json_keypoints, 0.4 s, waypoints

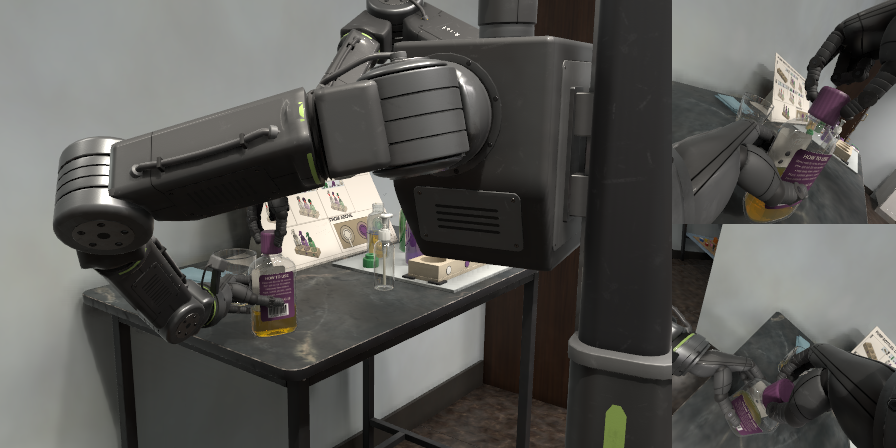R 434 -52 157, -1 1 -100, 97 -22 -1, 26, tips 12 20 104, 19 58 105, 5 60 105, -8 36 47, -18 35 43. L 437 -55 62, -54 -79 -30, -80 59 -11, 38, tips 15 -12 105, 18 -63 106, 3 -62 106, -11 -60 102, -23 -57 92. Base. Camera -206 798 397, 51 -84 -20, -85 -52 -1
{"right": {"points": [435.4, -53.5, 277.1, 411.8, -47.1, 157.3, 457.1, -57.5, 156.9], "thumb": [12.5, 19.8, 104.4], "index": [18.6, 57.8, 105.0], "middle": [5.0, 59.8, 104.7], "ring": [-8.3, 35.9, 47.1], "little": [-17.9, 34.8, 42.6]}, "left": {"points": [501.1, 39.9, 97.7, 413.4, -37.5, 58.3, 460.1, -71.9, 64.9], "thumb": [15.0, -11.5, 105.2], "index": [17.6, -63.2, 106.0], "middle": [2.8, -61.7, 105.9], "ring": [-10.6, -60.1, 102.1], "little": [-23.3, -56.7, 91.8]}, "base": [0.0, 0.0, 0.000]}

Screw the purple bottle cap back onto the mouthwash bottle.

{"right": {"points": [435.0, -53.3, 276.6, 411.3, -48.0, 156.9, 456.2, -57.7, 156.3], "thumb": [12.5, 18.7, 104.4], "index": [18.7, 58.9, 105.0], "middle": [5.0, 60.9, 104.8], "ring": [-8.5, 35.3, 46.7], "little": [-17.4, 34.1, 43.2]}, "left": {"points": [500.7, 39.3, 97.0, 419.1, -42.7, 58.5, 453.6, -68.0, 63.4], "thumb": [14.1, -43.5, 97.2], "index": [17.7, -46.2, 102.0], "middle": [3.2, -53.7, 103.8], "ring": [-9.9, -57.1, 102.0], "little": [-23.2, -55.6, 91.7]}, "base": [-0.1, 0.2, 0.001]}
